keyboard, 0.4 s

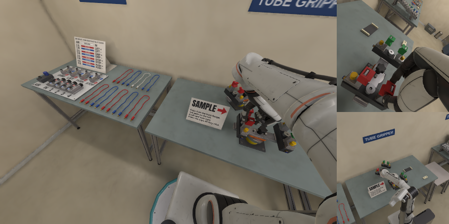R 409 444 329, 2 100 1, 94 -2 -35, 16, tips 22 40 176, 22 91 179, 10 64 89, -14 61 79, -31 59 72. Base. Camera 643, 0 76 65, 100 0 0

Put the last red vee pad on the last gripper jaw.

> d3 r19 w2 z12 thumb 0 -8 0 index 0 10 -1 middle -1 -3 11 ring 0 -3 8 little 0 -3 6
